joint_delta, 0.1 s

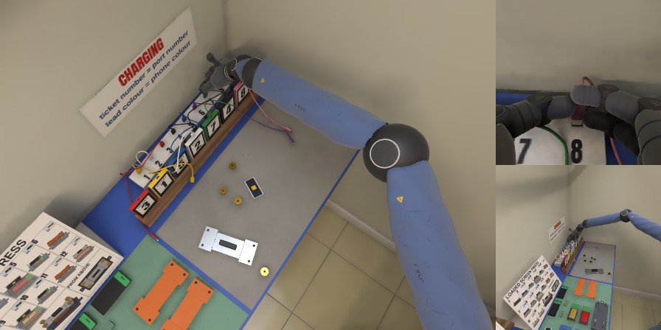R joints 4 103 -51 50 -18 20 -147, 421 -1340 879, 40 -49 -77, -74 -67 5, 1, tips 0 -15 158, 15 2 158, -15 16 162. Torso joints 596. Base. Camera 427 -610 1880, -8 -35 -94, -98 19 1

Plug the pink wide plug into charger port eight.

R504497491497511509497499t500504498i500500500m500494497 B500500500
